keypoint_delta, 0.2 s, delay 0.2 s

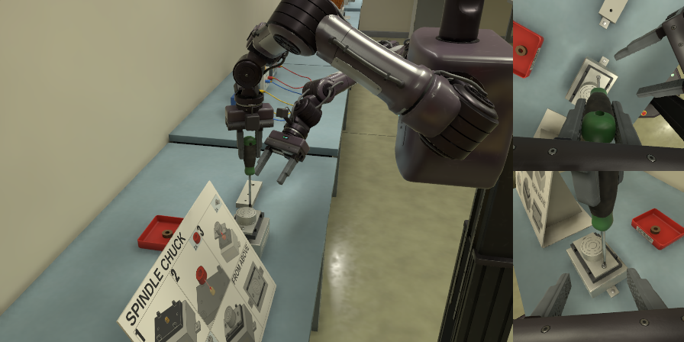R 34 579 1121, -51 62 -60, -77 0 64, 70. L -18 495 1078, 0 100 1, 98 0 21, 31. Base. Camera 741, 0 45 89, 100 0 0

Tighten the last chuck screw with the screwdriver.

R500500500 L498500499457500506542500491 B500500500
